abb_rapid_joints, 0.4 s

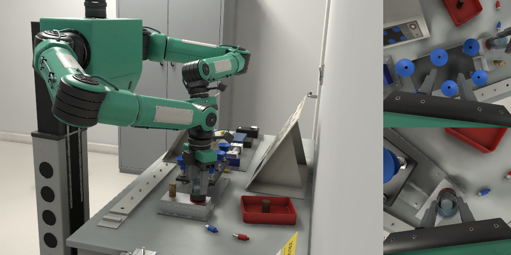R joints 79 45 -99 110 -103 77 12, 521 -196 86, 0 1 -100, 82 -57 0, 42. L joints 82 26 -91 123 -116 83 78, 464 6 185, 26 -15 -95, -36 -93 5, 44. Torso joints 733. Base. Camera 936 -1284 575, -36 90 -26, 92 38 3
T_ROB_R: MoveAbsJ [78.7,45.1,-98.7,110.0,-103.4,77.0,11.9], vmax, fine, tool0;
T_ROB_R: g_MoveTo 42.2;
T_ROB_L: MoveAbsJ [81.6,26.0,-91.4,123.4,-115.8,83.2,77.9], vmax, fine, tool0;
T_ROB_L: g_MoveTo 44.4;
Set_torso [732.9];
Set_base [0.0,0.0,0.0];

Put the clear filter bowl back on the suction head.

T_ROB_R: MoveAbsJ [75.2,45.0,-94.6,109.4,-104.8,79.5,62.8], vmax, fine, tool0;
T_ROB_R: g_MoveTo 32.3;
T_ROB_L: MoveAbsJ [81.5,26.1,-91.5,123.3,-115.8,83.2,77.7], vmax, fine, tool0;
